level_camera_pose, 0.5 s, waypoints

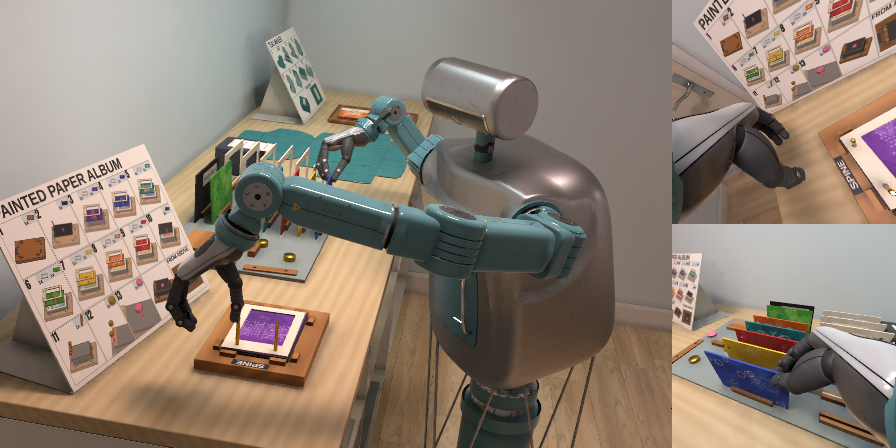R 42 602 1899, -10 77 -63, -99 0 16, 0, tips 15 42 124, 21 53 125, 4 54 125. L -135 596 1138, 20 98 0, 98 -20 1, 50, tips 15 -14 124, 21 -79 125, 4 -79 125. Base. Camera 717, 3 35 93, 100 -9 0
R510651725490577437401500516000t500500500i500500500m500500500 L466649535520598500598480501050t500500500i500500500m500500500 B500500500

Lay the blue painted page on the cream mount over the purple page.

R509633720490577437401501516000t506538479i498474486m500487493
